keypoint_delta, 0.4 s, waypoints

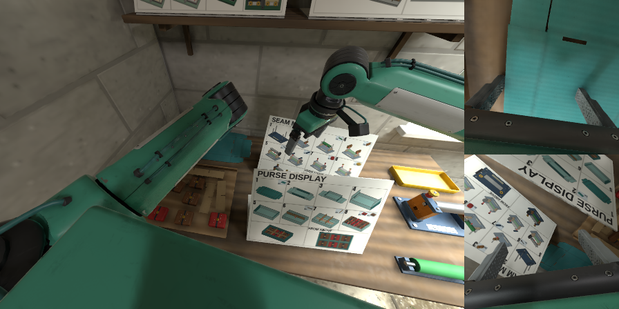R 214 325 335, 2 99 14, -84 9 -53, 110. L -176 654 607, 0 100 2, 16 -2 99, 110. Base. Head 17 49. Camera 1528, 0 75 66, 100 0 0

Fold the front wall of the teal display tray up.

R500500500 L501502505 B500500500 E501500
